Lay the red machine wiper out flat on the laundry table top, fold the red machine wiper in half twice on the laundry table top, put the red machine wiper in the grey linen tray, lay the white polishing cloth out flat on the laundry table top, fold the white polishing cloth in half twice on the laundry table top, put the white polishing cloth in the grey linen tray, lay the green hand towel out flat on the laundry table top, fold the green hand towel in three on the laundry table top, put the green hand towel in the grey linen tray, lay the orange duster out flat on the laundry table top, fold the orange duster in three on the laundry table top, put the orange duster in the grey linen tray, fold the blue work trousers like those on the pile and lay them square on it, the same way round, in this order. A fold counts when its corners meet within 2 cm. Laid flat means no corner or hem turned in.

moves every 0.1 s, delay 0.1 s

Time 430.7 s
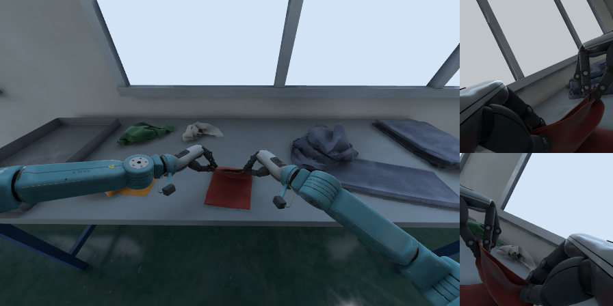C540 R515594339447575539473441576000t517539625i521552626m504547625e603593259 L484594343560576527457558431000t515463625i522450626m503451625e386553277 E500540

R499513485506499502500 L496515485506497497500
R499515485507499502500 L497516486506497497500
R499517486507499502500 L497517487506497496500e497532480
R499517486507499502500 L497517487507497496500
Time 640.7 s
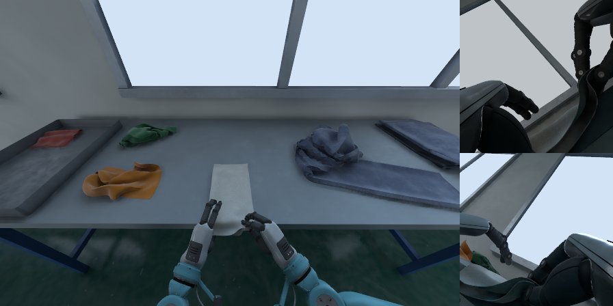C540 R512611303441548565481414547000t515538626i522550626m506552627e613593239 L489615308529547583492588453084t515502625i521403626m504403625e410610219 E500540

L500495496t500501499i500505499m500507500
L500493496t499504499i500508499m500510500
L500493495i500510500m500507500
L500494496t500502500i500505500m500505500
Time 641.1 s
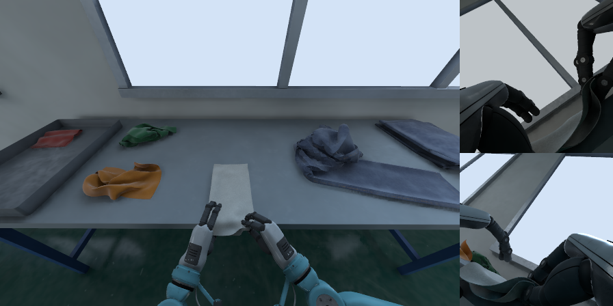C540 R512611303441548565481414547000t515538626i522550626m506552627e613593239 L489613306529547583492588453076t515501624i521410625m504411625e410610218 E500540

L500496497i500506500m500507500
L499496498m500505500
L499496497i500507500m500507500
L499498497m500505500
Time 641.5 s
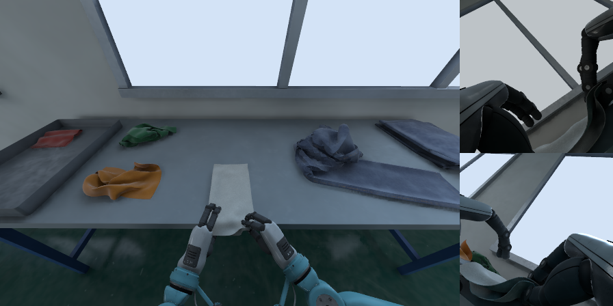C540 R512611303441548565481414547000t515538626i522550626m506552627e613593239 L489610305529547583492588453069t515503624i521419625m504419625e409609217 E500540

L500499497i500505500m500505500
L500499498i500505500m500505500
L500499498i500505500m500505500
Li500505500m500505500
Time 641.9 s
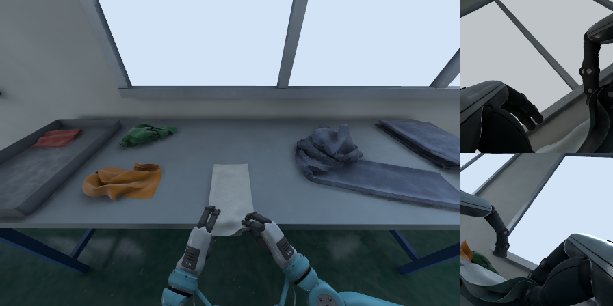C540 R512611303441548565481414547000t515538626i522550626m506552627e613593239 L489610304529547583492588453062t515503624i521426625m504426625e409609216 E500540

Lt500490501i500504499m500502499
Lt500497500i500502500m500502500
Lt500493500
Lt500491500
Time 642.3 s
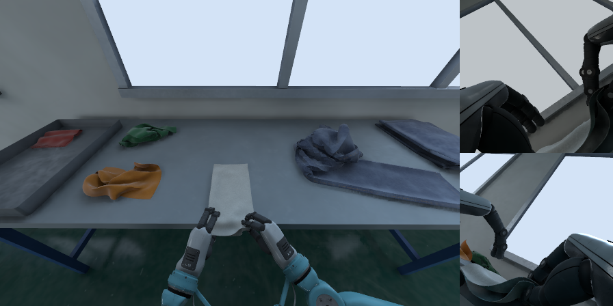C540 R512611303441548565481414547000t515538626i522550626m506552627e613593239 L489610303529547583492588453053t515498625i521430625m504430625e409609216 E500540

Lt500488500
Lt500487500
Lt500487500
Lt500492499i500506499m500504499
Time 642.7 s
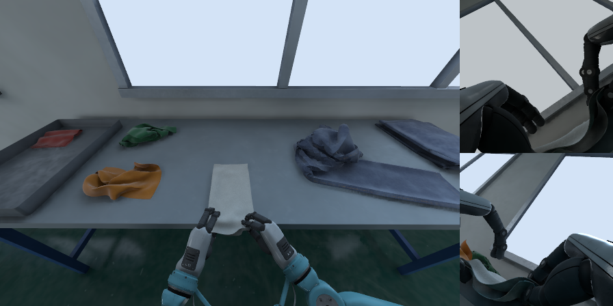C540 R512611303441548565481414547000t515538626i522550626m506552627e613593239 L489610303529547583492588453039t515484625i521430625m504430625e409609216 E500540

Lt501484497i500515497m500509498
Lt500497500i500498500m500499500
hold
hold
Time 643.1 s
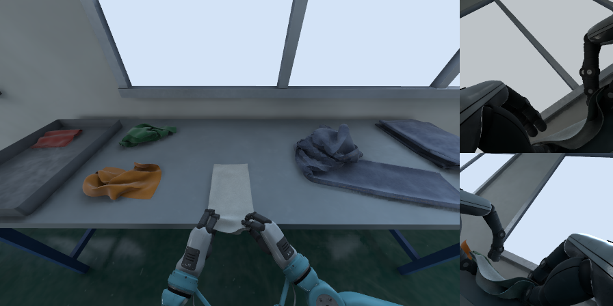C540 R512611303441548565481414547000t515538626i522550626m506552627e613593239 L489610303529547583492588453020t516472623i521439624m504436624e409609216 E500540

hold
hold
hold
L499501499500504499500t500496500i500504500m500504500
L498502499499508498500t500495500i500507500
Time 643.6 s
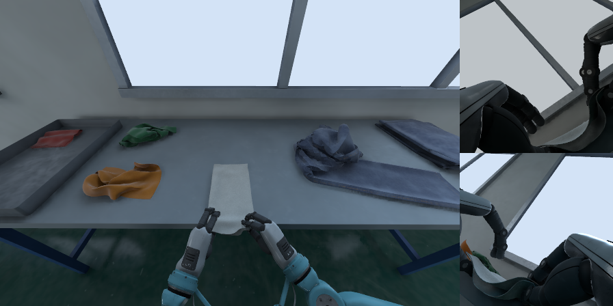C540 R512611303441548565481414547000t515538626i522550626m506552627e613593239 L489610303529547583492588453031t515476624i521430625m504430625e409609216 E500540

L497503499498510498500t500495500i500505500m500505500e478490512
L498502500498510498500t500495500i500505500m500505500
L498502500499508499500t500496500i500505500m500505500
L499501499499506499500t500496500i500505500m500505500
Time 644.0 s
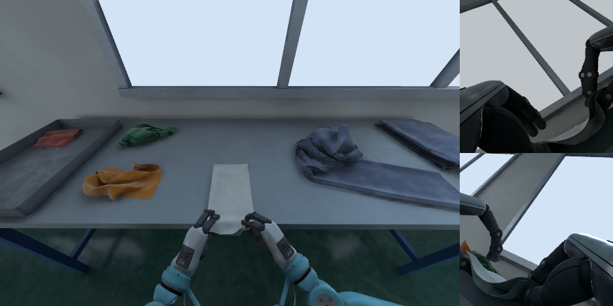C540 R512611303441548565481414547000t515538626i522550626m506552627e613593239 L488611303541548578488587453019t515470624i521436625m504436625e401606220 E500540

L499501499499505499500t500496500i500505500m500505500
L499501500499504499500t500495500i500505500m500505500
L499501500499504499500t499495500i500505500m500505500
L499501500499504499500t499495500i500506500m500505500
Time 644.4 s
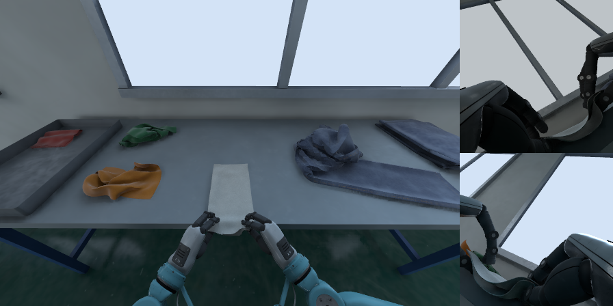C540 R512611303441548565481414547000t515538626i522550626m506552627e613593239 L488611302548548574486587453006t516465625i521443626m504443625e397603222 E500540

L499501500499503500500t500495500i500506500m500505500
Lt500495500i500506499m500505500
Lt500493500i500507498m500506500
R501499501499500500500 L500499501499500500500t500495499i500504498m500504499
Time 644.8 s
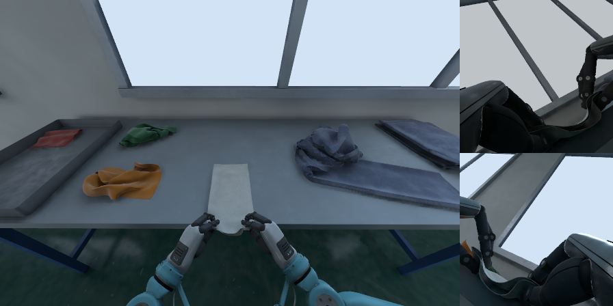C540 R512611303441548565481414547000t515538626i522550626m506552627e613593239 L488612302550549571484586452000t515463626i521448626m504448626e396602223 E500540

R502495505494497499500 L499495505494504501500t501484495i499510496m500505497
R502491509489495497500 L498488508489508501500t503473489i498518493m501509495
R502488510487493497500 L497484511487509501500t503467486i497521491m501510494
R502487509486493497500 L498485510486510502500t503470487i498520491m501509495
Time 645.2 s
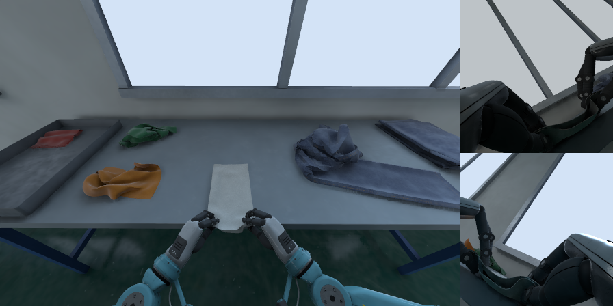C540 R513609305439556556477419555000t515538626i522550626m506552627e616588243 L488609304555556562480581444000t515462626i521449626m504450626e391598229 E500540

R502486509486493497500 L498486509485511502500t502477491i499515494m501506497
R501486509485493497500 L497486510485510502500t501480493i498512495m501504498
R501487510484494497500 L498487511484507502500t501476491i496513494m500505497
R501488511484496497500 L499488512483505502500t501473490i494514494m500506497
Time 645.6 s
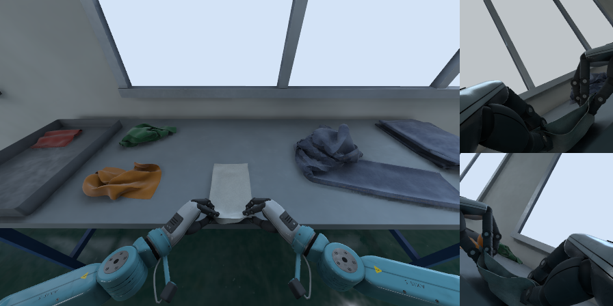C540 R513603308437568537468433567000t515538626i522551626m506552626e621577253 L487603308560569541469567433000t515462626i523450625m505451625e382585247 E500540

R501488512484498497500 L498489512482505502500t503471488i498518492m500507496
R501488511483498496500 L498489512482504502500t503468486i497519491m501508496
R502488512483498496500 L498489512483504502500t503466484i494519490m501509495
R503489513483498496500e499460524 L498489513483504502500i497521489
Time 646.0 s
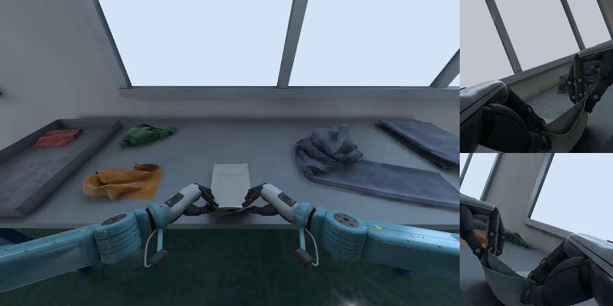C540 R513599312439577517462452579000t515538626i522551626m506552626e621564264 L487599312560578519463548421000t514461626i521449626m504451625e380572260 E500540

R503490514483500497500e497462522 L498489515483502502500i497522489
R503492515483501497500 L498490516483499502500
R504493516483502497500 L498492516483498503500
R503492516483503497500t503534484 L498492517483497503500e508474520
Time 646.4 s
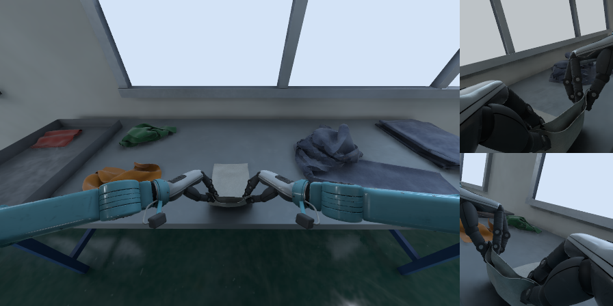C540 R513595316442581498460474588000t515539626i522551626m506552626e619549272 L487594317558581498460527412000t514460625i522449626m503451625e382560270 E500540

R503493517483503497500 L498492517483497503500
R503493517484503497500 L498493517483497503500
R504495519485505498500 L498495518484496501500
R504497520485506499500m499489493 L498497520486494500500
